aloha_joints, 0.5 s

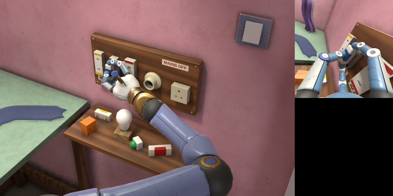R joints 49 91 79 101 42 16 -46, 642 220 1022, 45 89 1, 89 -45 0, 34, tips 0 -3 144, 32 12 149, -35 13 149. Torso joints 529. Camera -210 -335 1672, 72 35 -60, 43 -90 0
[0.863, 1.584, 1.384, 1.769, 0.736, 0.272, -0.802, 0.24, 0.000, -0.003, 0.144, 0.032, 0.012, 0.149, -0.035, 0.013, 0.149, 0.529]

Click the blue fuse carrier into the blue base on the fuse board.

[0.851, 1.580, 1.379, 1.745, 0.736, 0.284, -0.796, 0.13, 0.000, -0.001, 0.144, 0.022, 0.013, 0.147, -0.022, 0.014, 0.147, 0.529]
